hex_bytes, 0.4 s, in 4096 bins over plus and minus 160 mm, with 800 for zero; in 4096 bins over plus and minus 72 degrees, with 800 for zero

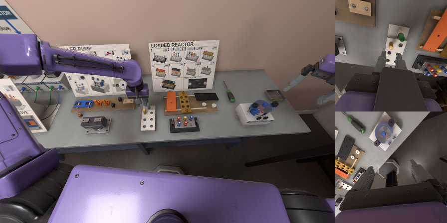R 483 310 265, 0 100 0, 82 0 -57, 94. L -137 493 351, 0 100 0, 100 0 6, 28. Base. Head 5 59. Camera 621, 0 85 52, 100 0 0

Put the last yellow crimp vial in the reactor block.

8008008008008008000008008018B6800800800B39800800800800800
